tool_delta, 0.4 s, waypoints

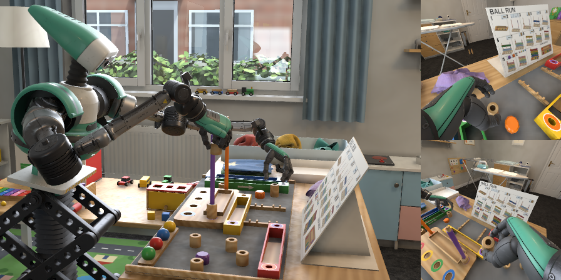R 21 273 1353, -1 85 52, 100 0 2, 14, tips 16 26 124, 15 66 125, 7 45 63, -10 43 56, -22 42 51. L 241 470 1763, -22 85 -49, -91 0 41, 46, tips 15 -16 124, 24 -77 126, 7 -77 125, -10 -40 66, -21 -39 60. Base. Camera 549, 0 19 98, 100 -1 0

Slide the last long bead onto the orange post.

R500500500500500500486t501511497i501490497m500500500r500499500l500500500 L478500528500500500499t500500500r500500500l500500500 B500500500
